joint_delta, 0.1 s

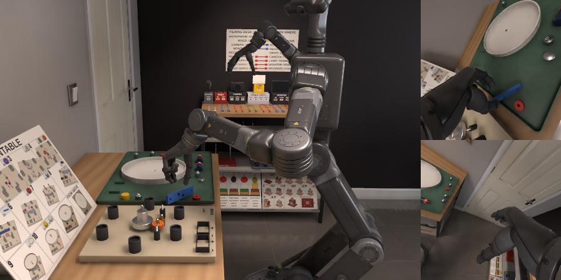R joints 80 88 -37 135 -88 95 -133, 305 -330 353, 0 0 -100, 100 0 0, 96, tips 15 -12 123, 21 106 124, 4 106 125, -13 107 122, -28 104 102. L joints 6 66 -12 122 51 -68 17, 390 353 75, -5 14 -99, -96 28 9, 32, tips 15 -23 125, 24 -70 126, 6 -70 125, -10 -40 66, -21 -39 59. Torso joints 361. Base. Camera 40 1368 524, 23 -93 -28, -97 -24 1

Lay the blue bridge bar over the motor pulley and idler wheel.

L497493489503482497503499t500500500i500500500m500500500r500500499l500500500
